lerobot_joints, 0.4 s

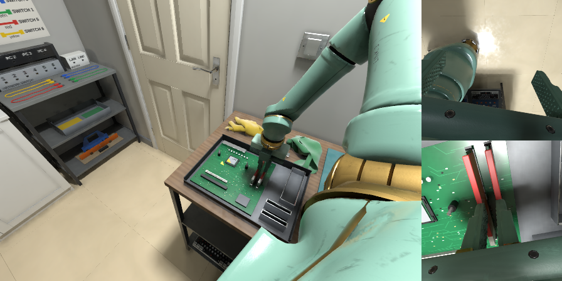R joints -25 125 -25 121 -96 28 102, 288 -467 66, 0 -1 -100, -97 -24 0, 13. L joints 53 127 -63 127 127 -80 -64, 221 521 217, 1 0 -100, 100 0 1, 110. Torso joints 345. Base. Head -43 43. Camera 122 -55 567, 54 -50 -68, -68 -73 0
{"right_j1.pos": -24.7, "right_j2.pos": 124.8, "right_j3.pos": -25.3, "right_j4.pos": 121.4, "right_j5.pos": -96.3, "right_j6.pos": 28.4, "right_j7.pos": 102.2, "right_grip.pos": 12, "left_j1.pos": 52.9, "left_j2.pos": 126.7, "left_j3.pos": -63.2, "left_j4.pos": 127.0, "left_j5.pos": 126.8, "left_j6.pos": -79.6, "left_j7.pos": -63.6, "left_grip.pos": 100, "t1.pos": 345.4, "forward.pos": 0.0, "left.pos": 0.0, "turn_left.pos": 0.0, "pan.pos": -43.1, "tilt.pos": 42.9}

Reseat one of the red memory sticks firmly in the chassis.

{"right_j1.pos": -25.1, "right_j2.pos": 124.4, "right_j3.pos": -25.4, "right_j4.pos": 121.3, "right_j5.pos": -97.0, "right_j6.pos": 28.3, "right_j7.pos": 102.7, "right_grip.pos": 12, "left_j1.pos": 52.8, "left_j2.pos": 126.8, "left_j3.pos": -62.9, "left_j4.pos": 127.1, "left_j5.pos": 127.0, "left_j6.pos": -79.7, "left_j7.pos": -63.4, "left_grip.pos": 100, "t1.pos": 344.9, "forward.pos": 0.0, "left.pos": 0.0, "turn_left.pos": 0.0, "pan.pos": -43.0, "tilt.pos": 42.9}
